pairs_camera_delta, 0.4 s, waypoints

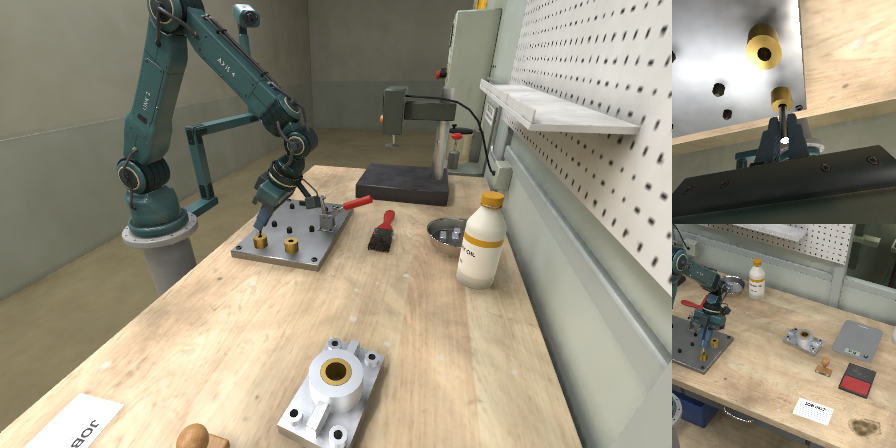R -171 -4 722, -48 70 53, -29 45 -85, 11. Camera 413, -2 -88 -47

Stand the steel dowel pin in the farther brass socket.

position x=+3 y=+3 z=+1 grip=-11
